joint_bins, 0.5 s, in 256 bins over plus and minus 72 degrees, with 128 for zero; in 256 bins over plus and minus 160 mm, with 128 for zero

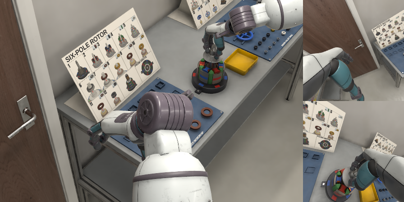R joints 141 72 -120 118 56 -75 84, 684 -430 158, -1 0 -100, 84 -54 0, 28, tips 21 34 153, 34 82 154, 8 83 154. L joints 122 75 -59 122 -96 95 -135, 585 357 437, 0 0 -100, -100 0 0, 119, tips 21 14 152, 30 -130 154, 6 -130 154. Torso joints 449. Camera 219 851 1242, 36 -60 -72, -86 -51 0

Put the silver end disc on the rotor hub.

126 127 124 128 124 132 132 65 126 110 133 129 138 130 128 138 131 129 128 128 128 128 129 128 255 128 128 128 128 128 128 128 128 128 126
